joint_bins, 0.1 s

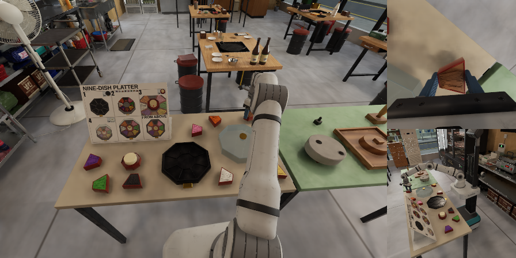R joints 24 61 53 0 66 -62, 719 -293 847, 0 0 -100, 61 -79 0, 55. Torso joints 452. Base. Camera 5 139 1486, 70 -10 -71, -14 -99 0

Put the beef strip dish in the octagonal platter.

128 122 131 128 131 135 105 128 128 128 128
